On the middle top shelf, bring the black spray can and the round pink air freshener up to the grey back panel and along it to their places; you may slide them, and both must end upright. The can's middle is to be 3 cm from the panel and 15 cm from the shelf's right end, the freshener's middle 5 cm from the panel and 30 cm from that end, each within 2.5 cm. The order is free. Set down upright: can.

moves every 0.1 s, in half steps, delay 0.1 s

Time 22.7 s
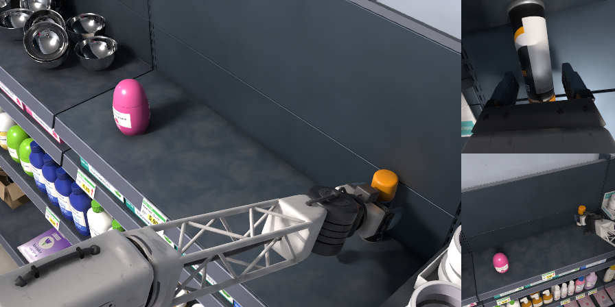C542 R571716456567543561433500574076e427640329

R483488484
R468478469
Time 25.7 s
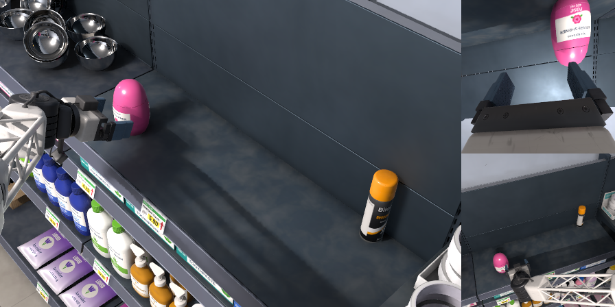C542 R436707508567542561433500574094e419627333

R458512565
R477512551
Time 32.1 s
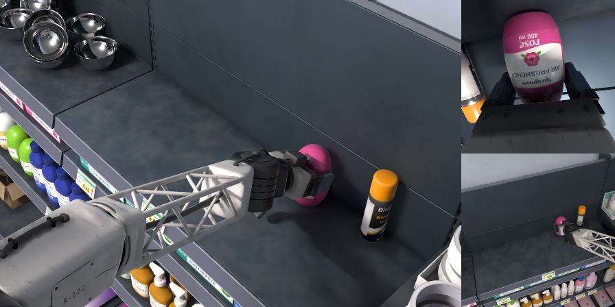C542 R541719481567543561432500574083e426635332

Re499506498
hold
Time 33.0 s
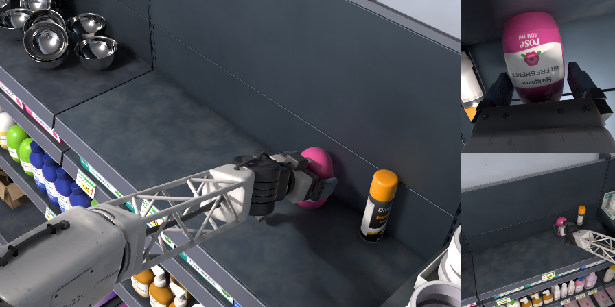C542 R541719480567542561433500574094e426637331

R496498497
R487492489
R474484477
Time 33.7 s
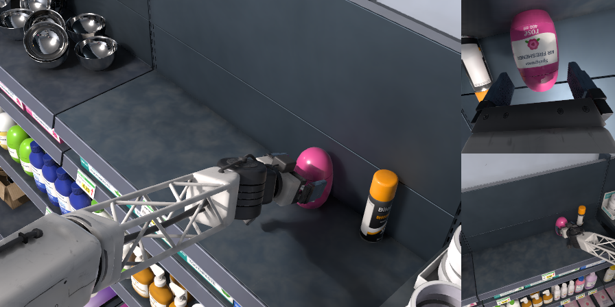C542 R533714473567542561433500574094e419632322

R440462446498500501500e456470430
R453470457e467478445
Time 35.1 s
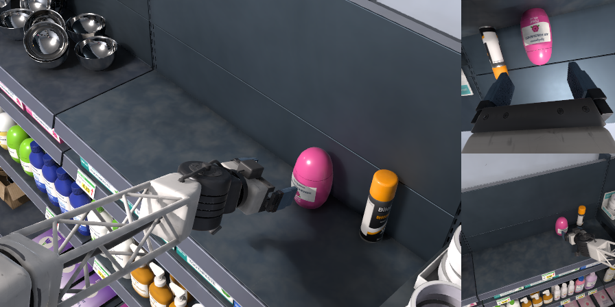C542 R518705459567542561433500574094e409625304

done
